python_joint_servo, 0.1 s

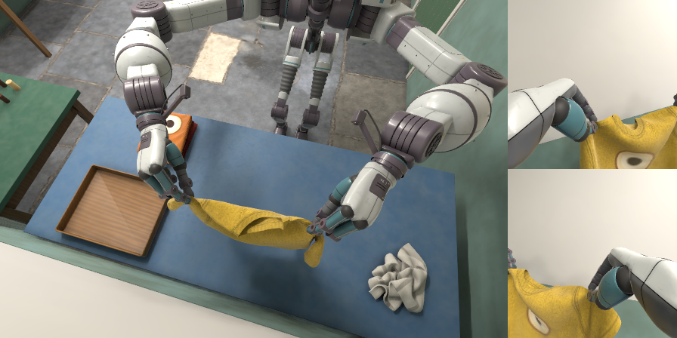R joints 135 47 -84 79 87 -29 41, 991 -190 499, 43 61 -67, 85 -2 53, 0, tips 21 51 152, 25 69 153, 9 55 79. L joints 133 38 -76 79 69 -41 50, 994 100 527, 45 -50 -74, -85 2 -53, 0, tips 19 -50 151, 25 -66 154, 9 -56 78. Torso joints 352. Base. Camera 1121 14 1053, -38 -12 -92, -25 97 -2
right.servo_j([2.353, 0.826, -1.471, 1.381, 1.526, -0.499, 0.708])
right.gripper.move(0.000)
right.move_thumb(0.021, 0.051, 0.152)
right.move_index(0.025, 0.069, 0.153)
right.move_middle(0.009, 0.055, 0.079)
left.servo_j([2.326, 0.669, -1.327, 1.374, 1.208, -0.713, 0.873])
left.gripper.move(0.000)
left.move_thumb(0.019, -0.050, 0.151)
left.move_index(0.025, -0.066, 0.154)
left.move_middle(0.009, -0.056, 0.078)
torso.move(0.352)
base.move(0.000, 0.000, 0.000)

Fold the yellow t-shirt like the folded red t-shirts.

right.move_thumb(0.024, 0.069, 0.144)
right.move_index(0.028, 0.050, 0.146)
right.move_middle(0.009, 0.055, 0.080)
left.move_thumb(0.024, -0.069, 0.144)
left.move_index(0.029, -0.047, 0.145)
left.move_middle(0.009, -0.056, 0.079)
